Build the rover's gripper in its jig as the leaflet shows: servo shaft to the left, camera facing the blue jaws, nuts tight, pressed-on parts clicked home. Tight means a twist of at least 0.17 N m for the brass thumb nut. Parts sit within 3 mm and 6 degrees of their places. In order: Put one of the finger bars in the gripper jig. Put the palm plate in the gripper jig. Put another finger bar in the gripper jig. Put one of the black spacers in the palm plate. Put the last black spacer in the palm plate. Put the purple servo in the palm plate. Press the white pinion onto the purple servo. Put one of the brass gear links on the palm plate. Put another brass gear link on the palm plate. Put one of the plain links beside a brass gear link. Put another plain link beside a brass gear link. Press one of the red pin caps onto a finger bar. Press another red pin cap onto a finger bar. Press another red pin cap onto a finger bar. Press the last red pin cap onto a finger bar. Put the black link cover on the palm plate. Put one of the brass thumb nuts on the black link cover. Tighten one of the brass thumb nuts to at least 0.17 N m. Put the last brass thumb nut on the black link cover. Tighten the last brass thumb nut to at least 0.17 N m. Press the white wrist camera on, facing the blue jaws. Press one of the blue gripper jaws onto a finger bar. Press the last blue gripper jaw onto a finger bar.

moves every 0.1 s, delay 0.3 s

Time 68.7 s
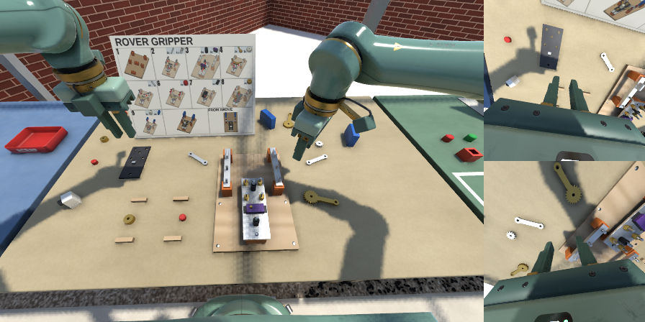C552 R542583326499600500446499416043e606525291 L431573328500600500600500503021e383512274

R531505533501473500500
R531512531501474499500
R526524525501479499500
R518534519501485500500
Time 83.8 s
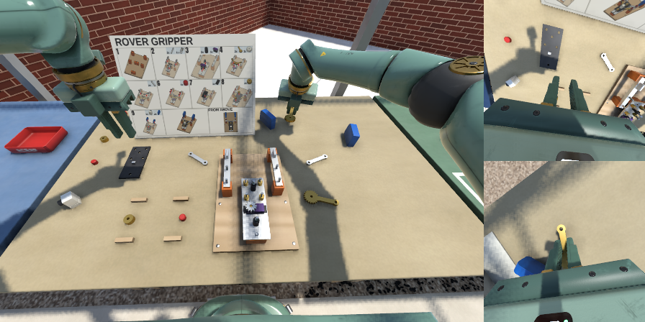C552 R548599386510594533596500471011e575533305 L431573328500600500600500503021e383512274

R491459482500493500500
R483463471500489500500e522476491
R478475463500485500500
R476487458499482500500
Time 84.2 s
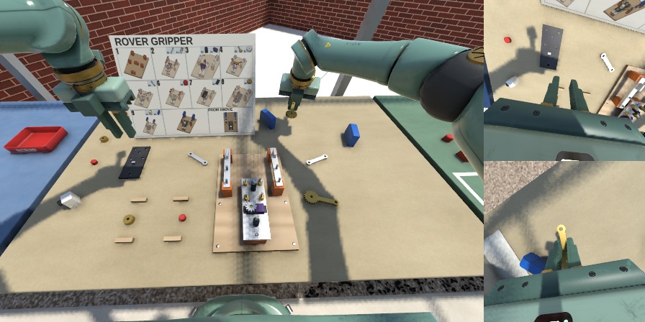C552 R547592385509594533596500473011e578529304 L431573328500600500600500503021e383512274

R474495455499481500500
R473499453499481500500
R472499452499481500500
R473499454499482500500
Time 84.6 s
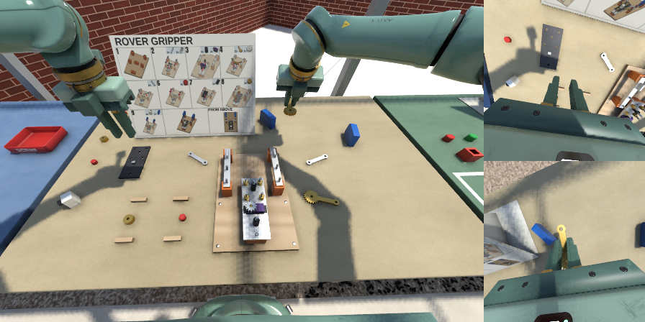C552 R538580370502594535600500494011e588520300 L431573328500600500600500503021e383512274

R472499455499481500500
R472499454499481500500
R471499453499481501500
R471499453500481501500
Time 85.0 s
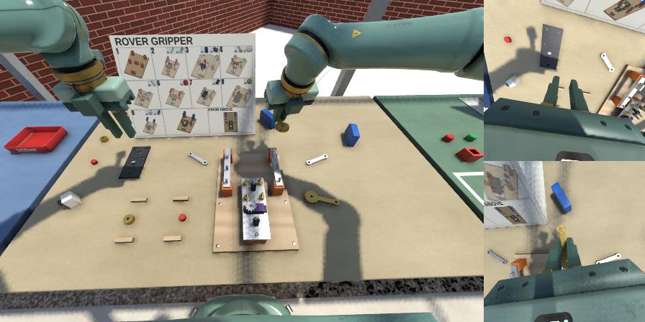C552 R526580350493594534598499522011e593517297 L431573328500600500600500503021e383512274

R471499454500481500500
R472499454499481500500
R473500455499481500500
R474502455500482500500
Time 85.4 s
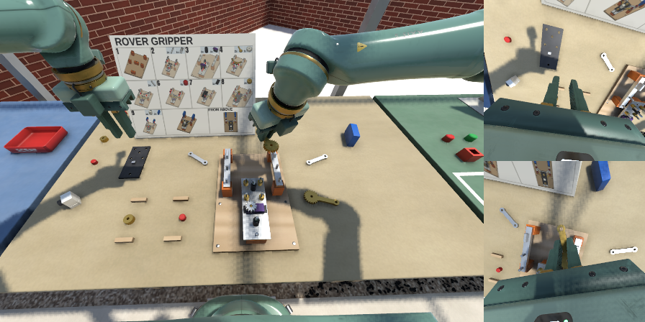C552 R514580331483594531588500548011e592515297 L431573328500600500600500503021e383512274

R477504459500484500500
R481506466499487501500
R489511480499492501500
R496515492
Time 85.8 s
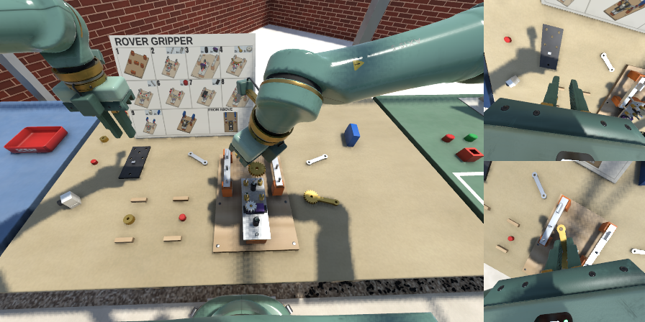C552 R502580312476594525571499570011e586514299 L431573328500600500600500503021e383512274

R499511498
hold
hold
hold
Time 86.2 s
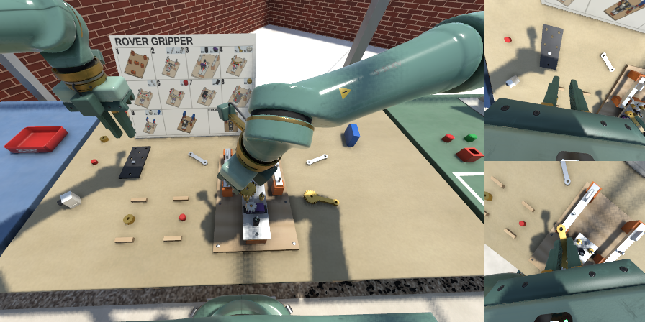C552 R497585302473594521562500579011e581516301 L431573328500600500600500503021e383512274

R501500500
R501502500500499500500
R500506499
R500509499
R500511500
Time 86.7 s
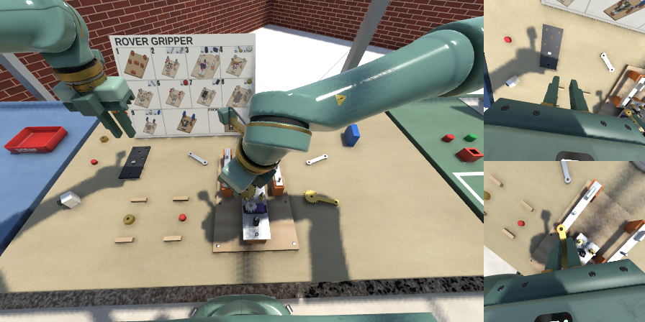C552 R497586303473594521562500579011e581517301 L431573328500600500600500503021e383512274

R501511500
R501507499
hold
hold
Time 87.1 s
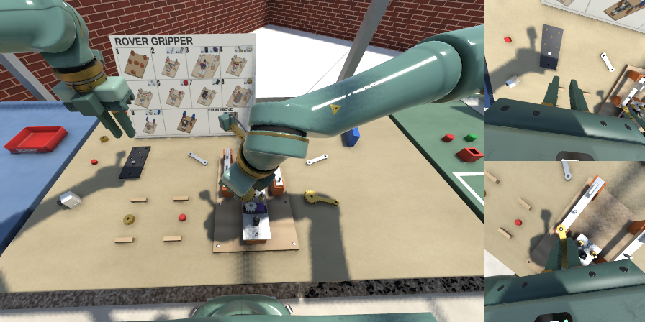C552 R497590303472594521561500579011e581519302 L431573328500600500600500503021e383512274

R501501500500500499515
R501501500500500499508
hold
hold
